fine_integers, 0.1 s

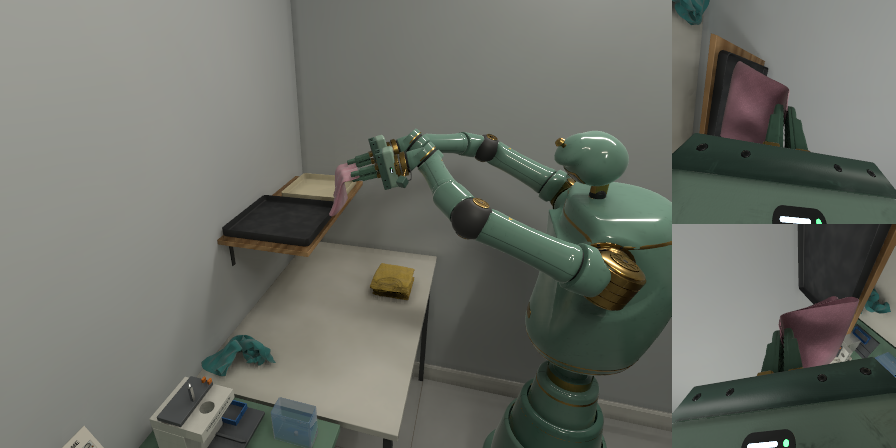R 723 -85 606, 90 35 -27, -25 -10 -96, 3. L 677 28 607, 94 19 -27, 25 10 96, 5. Base. Camera 349 1139 1010, 30 -85 -43, -95 -32 -3
72338,-8543,60631,-15961,10802,-8237,340,67670,2768,60717,12355,15937,11652,450,0,0,0

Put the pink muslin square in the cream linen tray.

72368,-8496,60628,-15964,10795,-8241,466,67696,2809,60709,12344,15939,11651,514,885,-205,-105
